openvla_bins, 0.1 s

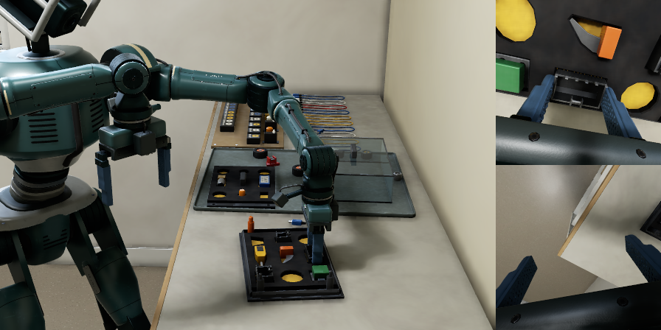R -198 42 1258, 0 93 37, 73 -25 63, 110. L 145 185 1536, 0 93 36, -7 -36 93, 57. Base. Camera 772, 0 -93 -37

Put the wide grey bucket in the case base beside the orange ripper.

128 128 128 128 128 128 255 128 127 128 128 128 128 167 128 128 128
